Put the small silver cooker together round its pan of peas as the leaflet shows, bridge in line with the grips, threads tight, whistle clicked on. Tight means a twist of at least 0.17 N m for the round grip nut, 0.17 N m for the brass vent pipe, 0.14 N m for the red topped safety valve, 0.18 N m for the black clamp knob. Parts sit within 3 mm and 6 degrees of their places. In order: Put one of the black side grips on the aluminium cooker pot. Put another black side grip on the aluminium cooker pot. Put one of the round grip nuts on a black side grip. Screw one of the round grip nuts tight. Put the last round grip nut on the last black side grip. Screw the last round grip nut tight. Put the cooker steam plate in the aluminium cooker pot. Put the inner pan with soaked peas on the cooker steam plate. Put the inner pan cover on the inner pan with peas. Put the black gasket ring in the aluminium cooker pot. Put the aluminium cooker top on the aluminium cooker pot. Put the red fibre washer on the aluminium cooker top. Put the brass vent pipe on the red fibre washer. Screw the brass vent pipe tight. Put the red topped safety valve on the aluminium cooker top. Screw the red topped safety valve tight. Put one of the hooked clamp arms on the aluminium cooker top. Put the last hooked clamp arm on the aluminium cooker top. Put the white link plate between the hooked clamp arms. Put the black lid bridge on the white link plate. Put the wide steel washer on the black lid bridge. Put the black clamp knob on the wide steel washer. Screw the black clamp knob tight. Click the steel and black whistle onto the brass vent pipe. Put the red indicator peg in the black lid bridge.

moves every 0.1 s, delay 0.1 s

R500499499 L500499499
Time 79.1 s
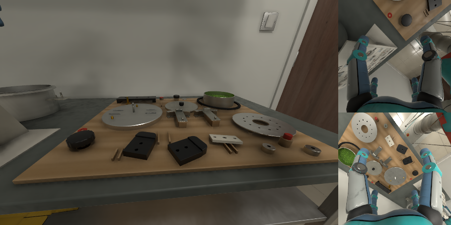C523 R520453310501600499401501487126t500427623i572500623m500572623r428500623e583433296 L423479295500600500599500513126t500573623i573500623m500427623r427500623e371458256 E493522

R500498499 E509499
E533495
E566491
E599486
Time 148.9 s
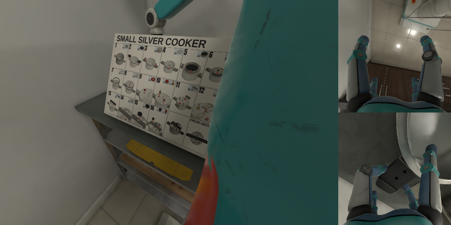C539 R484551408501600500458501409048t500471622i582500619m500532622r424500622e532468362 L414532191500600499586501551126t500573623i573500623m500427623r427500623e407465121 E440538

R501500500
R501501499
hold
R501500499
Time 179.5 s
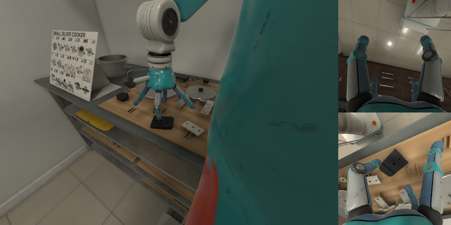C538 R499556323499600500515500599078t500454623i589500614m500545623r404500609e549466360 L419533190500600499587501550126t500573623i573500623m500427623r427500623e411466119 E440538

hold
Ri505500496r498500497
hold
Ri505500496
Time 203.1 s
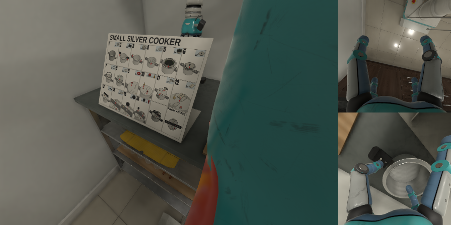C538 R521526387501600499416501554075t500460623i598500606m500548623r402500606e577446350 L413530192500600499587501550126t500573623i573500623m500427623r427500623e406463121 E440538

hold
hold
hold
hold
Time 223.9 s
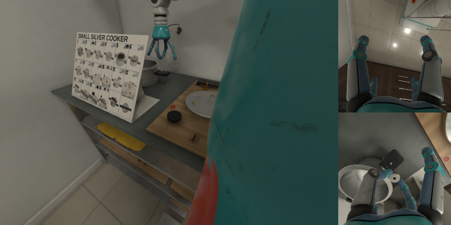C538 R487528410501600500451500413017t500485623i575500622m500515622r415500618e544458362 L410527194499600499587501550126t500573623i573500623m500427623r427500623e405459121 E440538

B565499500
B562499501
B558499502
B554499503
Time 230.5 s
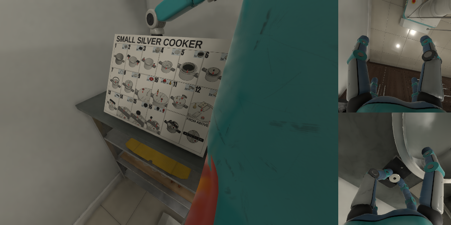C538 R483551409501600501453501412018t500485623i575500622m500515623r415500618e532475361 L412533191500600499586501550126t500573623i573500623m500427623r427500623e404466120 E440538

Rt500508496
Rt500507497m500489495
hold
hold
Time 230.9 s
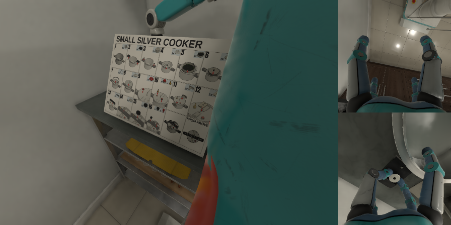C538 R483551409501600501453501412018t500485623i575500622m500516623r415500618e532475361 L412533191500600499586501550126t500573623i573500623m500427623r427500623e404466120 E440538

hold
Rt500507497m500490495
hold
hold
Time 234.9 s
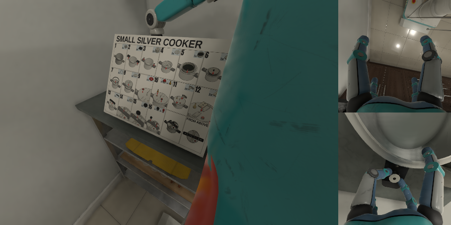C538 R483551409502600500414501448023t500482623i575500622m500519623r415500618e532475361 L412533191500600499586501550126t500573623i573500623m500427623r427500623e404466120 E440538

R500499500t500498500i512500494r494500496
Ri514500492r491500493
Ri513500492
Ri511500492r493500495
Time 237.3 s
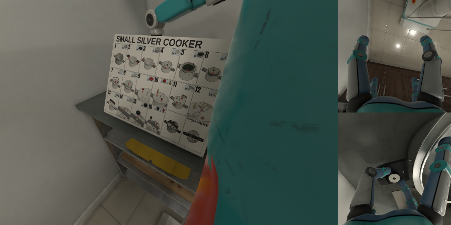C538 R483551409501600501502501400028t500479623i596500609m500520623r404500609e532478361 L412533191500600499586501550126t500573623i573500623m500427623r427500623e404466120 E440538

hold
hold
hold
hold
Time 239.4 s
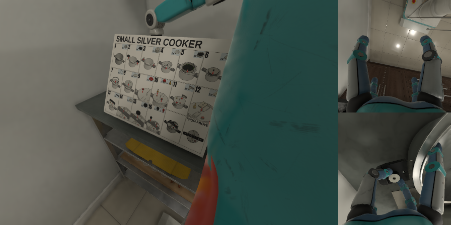C538 R483551409501600501502501400019t500484623i586500616m500516623r418500619e532478361 L412533191500600499586501550126t500573623i573500623m500427623r427500623e404466120 E440538

hold
Rr502500501
hold
R501498500
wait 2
R501498499500501500500
R500498499500505500500
R500498500500509501500
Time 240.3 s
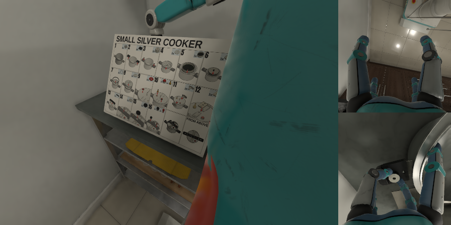C538 R483551409502600501501501400019t500484623i585500617m500516623r421500621e532477361 L412533191500600499586501550126t500573623i573500623m500427623r427500623e404466120 E440538

R501498500500510501500
R501498499500510500500
R501498499500511500500
R501499500500498500500
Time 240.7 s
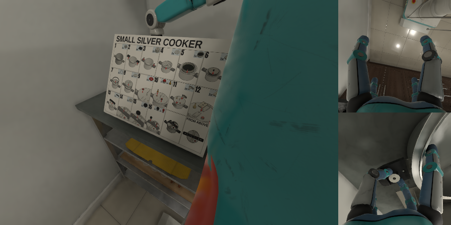C538 R483551409501600501487501401018t500484623i582500619m500516623r421500621e532478361 L412533191500600499586501550126t500573623i573500623m500427623r427500623e404466120 E440538

hold
hold
hold
hold
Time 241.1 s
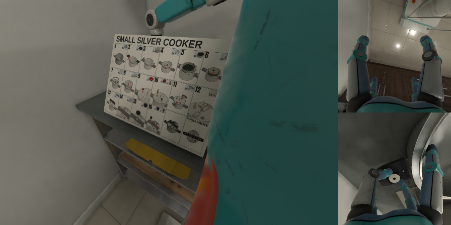C538 R483552409501600501489501401018t500484623i582500619m500516623r421500621e532478361 L412533191500600499586501550126t500573623i573500623m500427623r427500623e404466120 E440538

Rt500505498m500493497r501500500
Rt500501499m500498499
Rt500499500m500501500r499500500
Rt500498500m500502500r499500500
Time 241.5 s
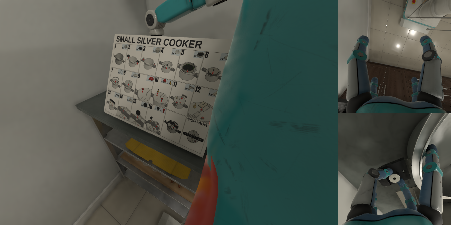C538 R483552409501600501489501401020t500484623i582500619m500516623r422500621e532478361 L412533191500600499586501550126t500573623i573500623m500427623r427500623e404466120 E440538

Rt500497500m500503500
Rt500497500m500503500
R500498499
Ri507500496r493500495
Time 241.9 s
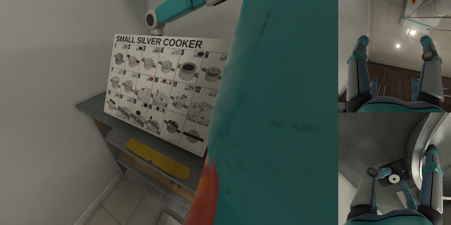C538 R483552409501600501489501401026t500480623i582500619m500519623r421500621e532478361 L412533191500600499586501550126t500573623i573500623m500427623r427500623e404466120 E440538

Rt500499500i509500494r491500494
Ri511500492r490500493
Ri509500493r489500492
Rr491500493
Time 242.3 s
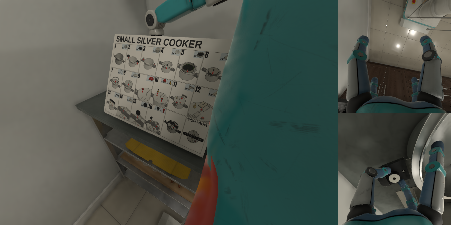C538 R483552409501600501489501401028t500479623i590500613m500520623r412500615e532478361 L412533191500600499586501550126t500573623i573500623m500427623r427500623e404466120 E440538

Ri504500496
Rr496500497
Ri502500498
hold
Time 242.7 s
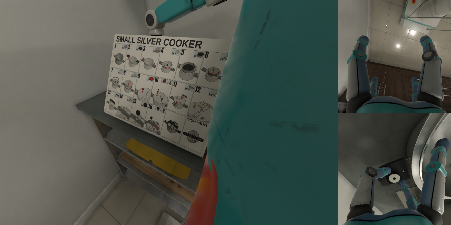C538 R483552409501600501489501401028t500479623i593500611m500520623r404500609e532478361 L412533191500600499586501550126t500573623i573500623m500427623r427500623e404466120 E440538

hold
R500498500500503500500
R500499500500505500500i503500497
R500499500
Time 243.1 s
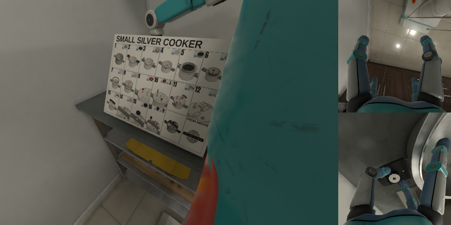C538 R483552409501600501486501401028t500479623i594500610m500520623r404500608e532478361 L412533191500600499586501550126t500573623i573500623m500427623r427500623e404466120 E440538

hold
Ri502500498
hold
Rt500505500m500496500
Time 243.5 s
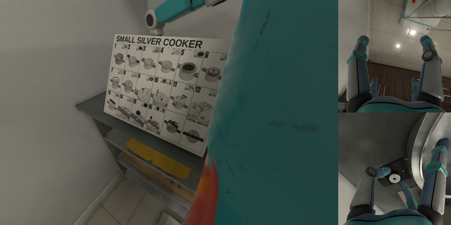C538 R483552409501600501484501401028t500479623i594500610m500520623r404500608e532478361 L412533191500600499586501550126t500573623i573500623m500427623r427500623e404466120 E440538

Rm500495500
Rt500505500m500495500
R501498500500501500500t500505500m500495500
Rt500503498m500495498
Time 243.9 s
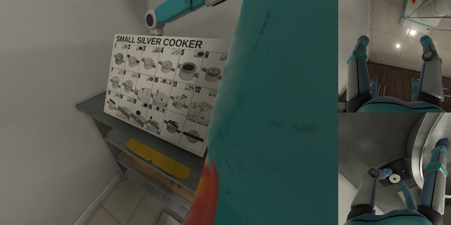C538 R483552409501600501484501401021t500483624i594500611m500517624r404500608e532478361 L412533191500600499586501550126t500573623i573500623m500427623r427500623e404466120 E440538

R500499500t500509495i500500499m500486493r502500502
R500500499t500514492i498500502m500478487r505500504
Rt500516491i495500504m500477486r507500505
R501499500i495500504r506500505
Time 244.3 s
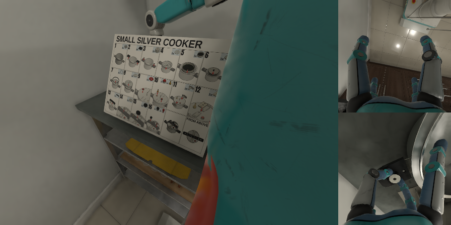C538 R483552409501600501483501401017t500485623i591500613m500515623r408500612e532478360 L412533191500600499586501550126t500573623i573500623m500427623r427500623e404466120 E440538

R501500500i495500504r505500504
Ri496500503r506500504
hold
R501500500500502500500i498500501r505500503
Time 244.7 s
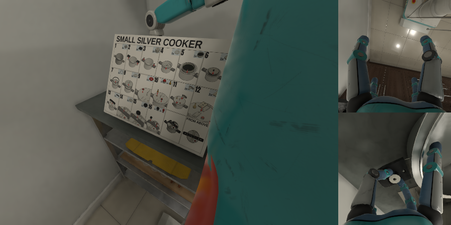C538 R483552410501600501483501401017t500485623i586500617m500515623r414500616e532478361 L412533191500600499586501550126t500573623i573500623m500427623r427500623e404466120 E440538

R501500500500513500500r506500503
R501500500500525500500
R501500500500531500500i497500502r505500503
R501500500500533500500i496500502r505500503
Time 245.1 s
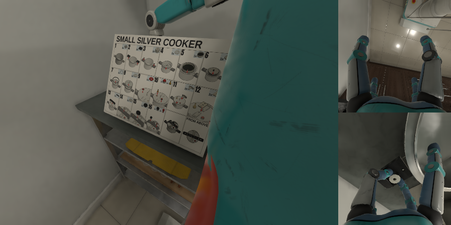C538 R483552410501600501460501408017t500485623i585500618m500515623r420500620e532478361 L412533191500600499586501550126t500573623i573500623m500427623r427500623e404466120 E440538

R500500500500534500500
R500500500501531500500
R501500499501519500500i497500501r501500500
R501500500500507501500i496500502
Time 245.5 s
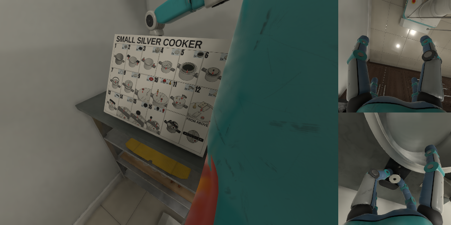C538 R482552410502600501424502435017t500485623i580500620m500515623r424500622e532479361 L412533191500600499586501550126t500573623i573500623m500427623r427500623e404466120 E440538

hold
hold
Rt500501498i507500496m500495497r494500497
Rt500495499i509500495m500504500r491500495
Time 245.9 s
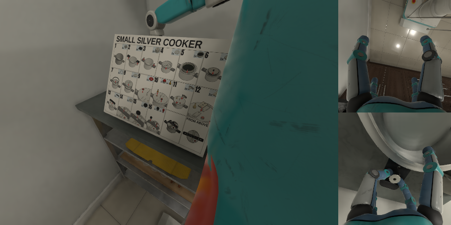C538 R482552410501600501422501437017t500485623i577500621m500515623r424500622e532479361 L412533191500600499586501550126t500573623i573500623m500427623r427500623e404466120 E440538

Rt500495499i509500495r491500495
R501499500t500494499i509500494m500504500r491500494
Rt500493500i507500495m500504499r491500494
Rt500496501i506500495m500504499r491500494
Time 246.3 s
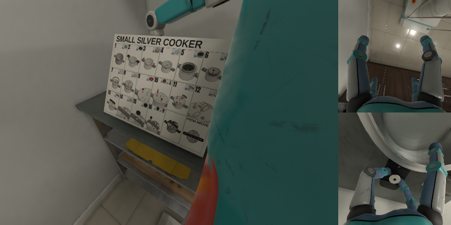C538 R482552410501600501422501437026t500479621i588500615m500518622r414500616e532479361 L412533191500600499586501550126t500573623i573500623m500427623r427500623e404466120 E440538

Rt500499501i506500495m500505500r492500494
Rt500501501i506500495m500505501r495500495
Rt500503502i507500494m500503502r497500497
Rt500503501m500501501r497500497
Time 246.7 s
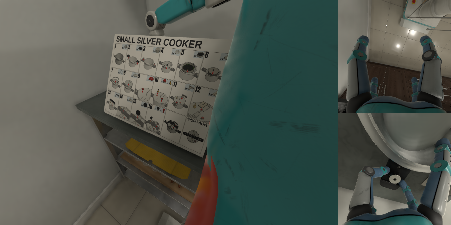C538 R483552410501600501422501438033t500477623i595500609m500523622r407500611e532479361 L412533191500600499586501550126t500573623i573500623m500427623r427500623e404466120 E440538

Rt500503501r497500497
Rt500502500i501500499
R500499500t500500499r497500497
R500497500500496500500t500497498
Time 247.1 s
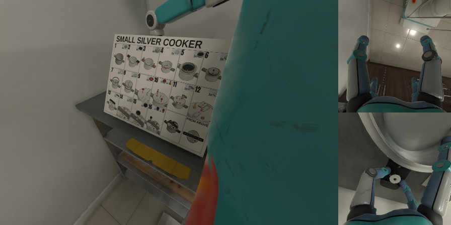C538 R483552410501600501422502438031t500480623i598500606m500523622r407500611e532479361 L412533191500600499586501550126t500573623i573500623m500427623r427500623e404466120 E440538

R500496499500491500500t500495498r497500497
R500496499500480500500t500496500
R501498500500470500500t500498501
R501499500500465500500m500500501
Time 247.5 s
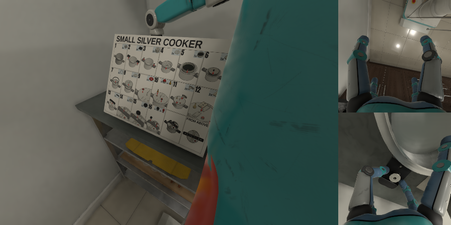C538 R482552410501600501438502422035t500475622i598500606m500523622r407500611e533478361 L412533191500600499586501550126t500573623i573500623m500427623r427500623e404466120 E440538

R501499500500465500500t500500501
R501498499500465499500r497500497
R500498499500467499500
R500499499500479500500
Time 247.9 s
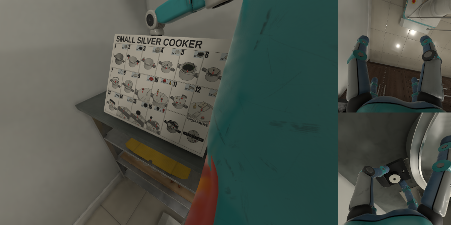C538 R483552410501600502485502401035t500475623i598500606m500524623r407500612e533479360 L412533191500600499586501550126t500573623i573500623m500427623r427500623e404466120 E440538

hold
R501498500r497500497
R501498500500500500500
hold
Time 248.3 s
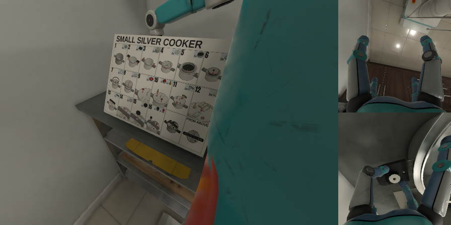C538 R483552409501600502497502400035t500475623i598500606m500523623r408500612e533480360 L412533191500600499586501550126t500573623i573500623m500427623r427500623e404466120 E440538

Rr497500497
Rt500507501m500496501
Rt500505502
Rt500506501r497500497
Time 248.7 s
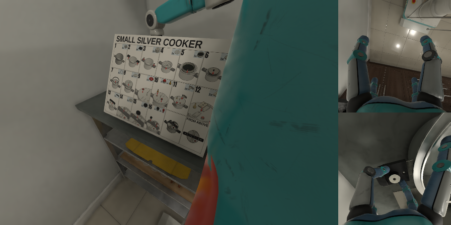C538 R483552409501600502498502400031t500478624i598500606m500522624r408500613e533480360 L412533191500600499586501550126t500573623i573500623m500427623r427500623e404466120 E440538

Rt500506501m500496501
Rt500506501m500496501
Rt500507500m500496500r497500497
Rt500508499m500496500
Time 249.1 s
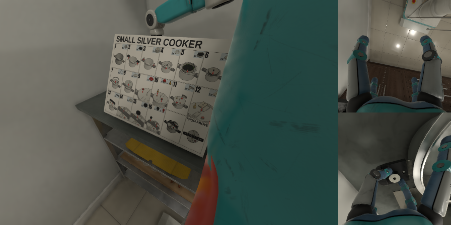C538 R483552410501600502498502400022t500484626i598500606m500518625r409500613e533480361 L412533191500600499586501550126t500573623i573500623m500427623r427500623e404466120 E440538

Rt500510497m500496500
Rt500512496
Rt500514494r497500497
Rt500516491
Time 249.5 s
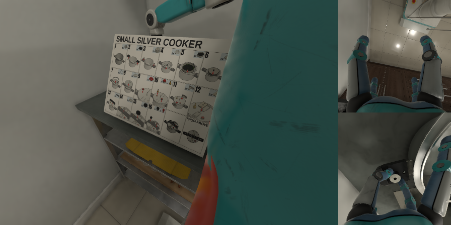C538 R483551410501600502497502400019t500487626i598500606m500519626r409500613e533479361 L412533191500600499586501550126t500573623i573500623m500427623r427500623e404466120 E440538

Rt500517490
Rt500517490
Rt500517490r497500497
R500501498500500500500t500517490
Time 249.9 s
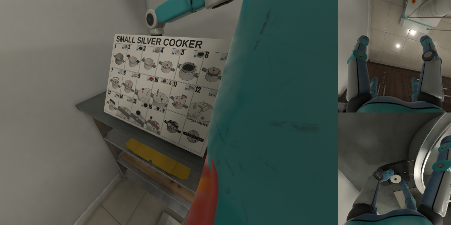C538 R483551410501600502497502400018t500489625i598500606m500520627r410500614e533479360 L412533191500600499586501550126t500573623i573500623m500427623r427500623e404466120 E440538

R501501497500514500500e501497500
R501501497500532500500t500517490
R500500497500543500500
R499500498500546500500r497500497
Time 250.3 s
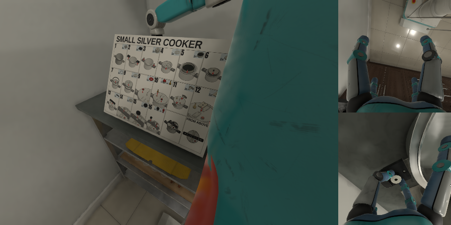C538 R483551410501600501467501406017t500490624i598500606m500521627r410500614e533479361 L412533191499600499586501550126t500573623i573500623m500427623r427500623e404466120 E440538

R499500498501547500500
R499500499501547500500
R498501499500533500500e497498500 L500499500
R498501500500515500500
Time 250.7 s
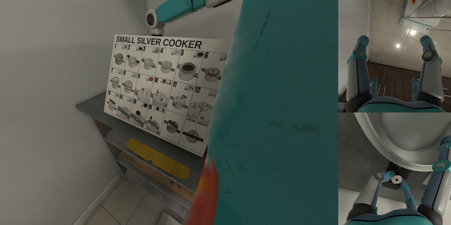C538 R483551410501600500416501446017t500492624i598500606m500522627r411500615e533479361 L412533191499600499586501550126t500573623i573500623m500427623r427500623e404466120 E440538

R498500501501504500500
hold
hold
hold
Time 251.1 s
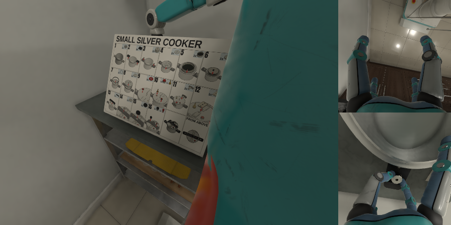C538 R483551410501600500412501452018t500492623i598500606m500523627r411500615e533478361 L412533191499600499586501550126t500573623i573500623m500427623r427500623e404466120 E440538

hold
hold
Rt500501500m500496499r498500499
Rt500499500m500499500r499500500
Rt500499500m500502500
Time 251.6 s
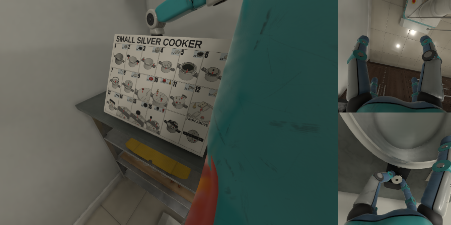C538 R483551410501600500412501452018t500492624i598500606m500523627r411500615e533478361 L412533191499600499586501550126t500573623i573500623m500427623r427500623e404466120 E440538

Rt500499499m500504500
R500499500t500498499m500505500
R500499500t500491499m500507499r497500498
Rt500482499i499500501m500512497r495500496
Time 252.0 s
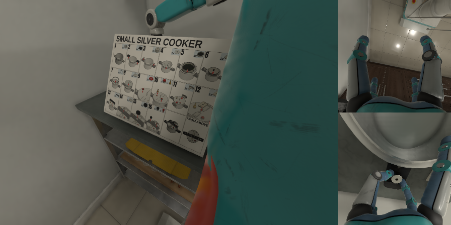C538 R482551410501600500412501452023t500488624i598500606m500524627r412500615e533478361 L412533191500600499586501550126t500573623i573500623m500427623r427500623e404466120 E440538

Rt500485500m500511496
Rt500491500i498500502m500505497r495500496
Rm500498499r496500496
Rm500495500
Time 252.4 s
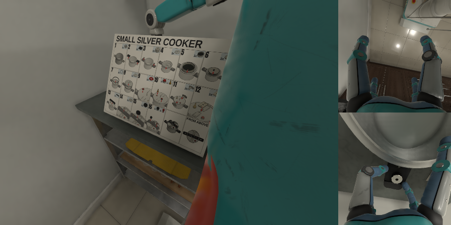C538 R482551410501600500412501452047t500472623i597500608m500533623r406500610e533478361 L412533191500600499586501550126t500573623i573500623m500427623r427500623e404466120 E440538

Rr498500498
Rm500497500r498500498
Rr498500498
hold
R500498499500496500500t500505500m500495500r497500497
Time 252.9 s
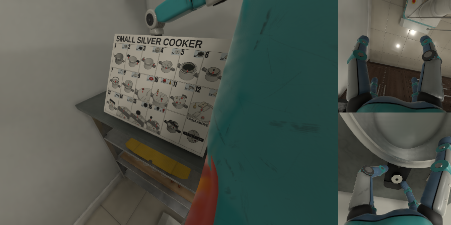C538 R482551410501600500412501452043t500472623i596500608m500528623r407500612e533478361 L412533191500600499586501550126t500573623i573500623m500427623r427500623e404466120 E440538

R497498497500489500500
R497498497500479500500m500495500r496500496
R499498498500471500500t500505498i499500501m500494498r496500497
R500498499500466500500t500501500i501500500m500499500
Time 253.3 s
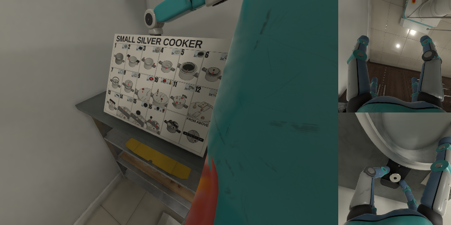C538 R481551409501600501425502434033t500477623i596500608m500524623r408500612e532478361 L412533191500600499586501550126t500573623i573500623m500427623r427500623e404466120 E440538

R501498499500464500500
R501499499500464500500t500498501m500501501r498500498
R501499500500465499500t500499500
R500498500500473500500
